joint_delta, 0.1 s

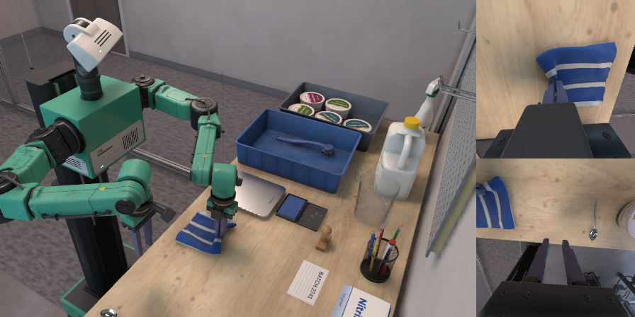R joints 113 63 -104 93 -78 98 29, 430 -242 1038, -4 0 -100, 0 -100 0, 27. L joints 88 5 -92 68 92 -88 -22, 520 -22 925, -6 0 -100, -99 -8 6, 4. Torso joints 759. Camera 936 -700 1807, -38 71 -60, 87 49 3

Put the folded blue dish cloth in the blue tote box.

R500500500500499499500500 L532529493574499504545496
